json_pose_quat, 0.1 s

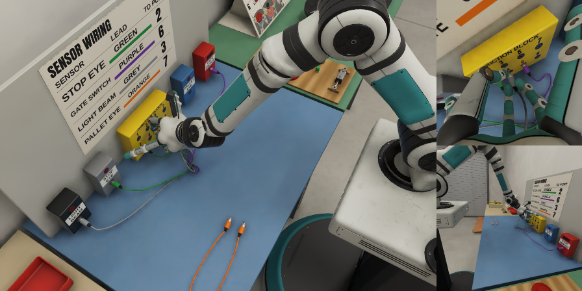R 688 152 107, 76 -13 -64, -65 -12 -75, 17, tips 0 -16 147, 112 -37 129, 11 14 147, -11 13 147, -113 -37 129. Base. Camera 207 618 958, 30 -49 -82, -86 -51 -1
{"arm": {"position": [0.688, 0.152, 0.107], "rotation": [0.234, -0.661, 0.619, -0.353], "gripper": 0.017, "thumb": [0.000, -0.016, 0.147], "index": [0.112, -0.037, 0.129], "middle": [0.011, 0.014, 0.147], "ring": [-0.011, 0.013, 0.147], "little": [-0.113, -0.037, 0.129]}, "base": [0.000, 0.000, 0.000]}

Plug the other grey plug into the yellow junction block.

{"arm": {"middle": [-0.015, 0.007, 0.133], "ring": [0.014, 0.011, 0.137]}}
